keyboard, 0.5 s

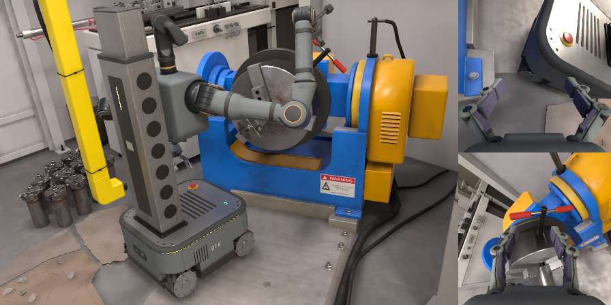R 297 359 1630, 32 48 82, 51 64 -57, 61. L -312 1011 1850, 43 65 -63, -49 -42 -76, 106. Camera 1267, -4 45 89, 100 8 0

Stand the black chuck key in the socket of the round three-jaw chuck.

R> r4 s3
